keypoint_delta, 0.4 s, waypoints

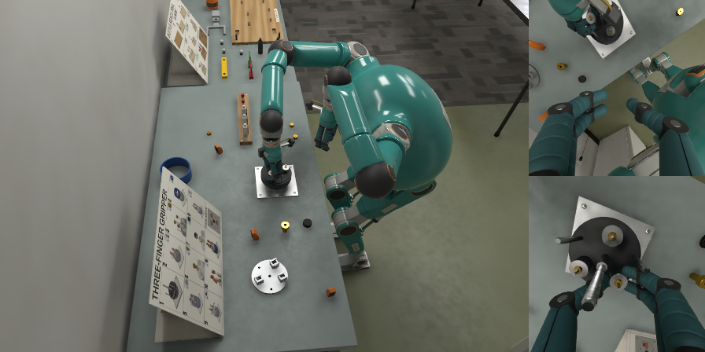R 27 1068 912, 2 100 -3, 46 -3 -89, 15, tips 0 -16 144, 12 15 146, -12 16 146. L 198 891 890, 0 100 0, 55 0 84, 26, tips 0 22 145, 12 -21 147, -12 -21 147. Base. Camera 1153, 0 77 64, 100 0 0

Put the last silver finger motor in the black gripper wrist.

R500504500507500488494501513t500517492i500486494m500486495 L500500501503500501498500494t500499500i500500500m500499500 B500500500
